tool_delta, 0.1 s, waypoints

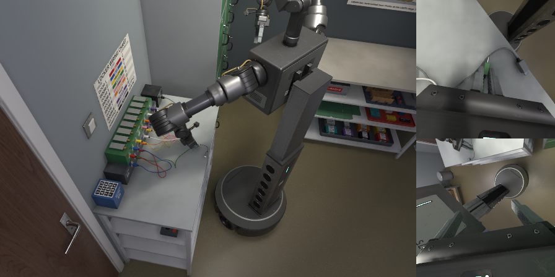R 310 869 1414, -8 83 -55, 3 55 83, 110. L -16 1330 1036, 37 91 20, 47 0 -88, 11. Base. Camera 1348, 3 77 63, 100 -5 0

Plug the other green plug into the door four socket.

R501500500 L507497479500500499489 B500500500
